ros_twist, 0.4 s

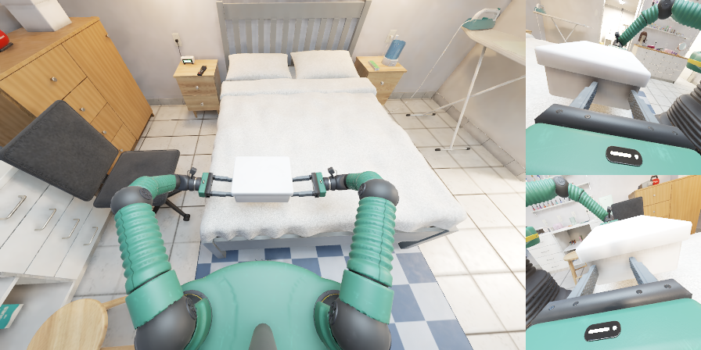R 542 -140 727, 0 98 -18, 100 0 0, 69. L 541 144 728, 0 -98 -18, -100 0 0, 68. Base. Head 0 54. Camera 107 0 1438, 58 0 -82, 0 -100 0

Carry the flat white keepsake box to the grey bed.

right_twist: {linear: {x: 0.000, y: 0.001, z: -0.095}, angular: {x: 0.00, y: 0.00, z: 0.00}}
right_gripper: {position: 0.069}
left_twist: {linear: {x: 0.001, y: 0.000, z: -0.096}, angular: {x: 0.00, y: 0.00, z: 0.00}}
left_gripper: {position: 0.068}
cmd_vel: {linear: {x: 0.000, y: 0.000}, angular: {z: 0.000}}
head: {pan: 0.00, tilt: 0.00}
